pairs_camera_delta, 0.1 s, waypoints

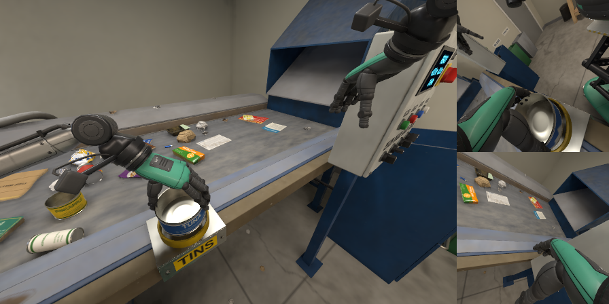R 292 -91 379, 1 87 50, 6 -50 87, 96, tips 15 -12 123, 21 106 124, 4 106 125, -13 107 122, -28 104 102. L -116 127 364, 1 82 57, -100 3 -2, 96, tips 15 13 122, 21 -110 122, 4 -108 125, -12 -105 122, -28 -102 104. Base. Camera 501, -1 -87 -50

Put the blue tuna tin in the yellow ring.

R: position x=+0 y=+0 z=+0 | L: position x=+1 y=+14 z=+3 rotation rx=+0.3 ry=-0.1 rz=-0.1 grip=-4 thumb thumb_x=-2 thumb_y=-13 thumb_z=+2 index index_x=-2 index_y=+13 index_z=+4 middle middle_x=+1 middle_y=+11 middle_z=+2 ring ring_x=+2 ring_y=+6 ring_z=+1 | base forward=+0 left=+0 turn_left=+0.0
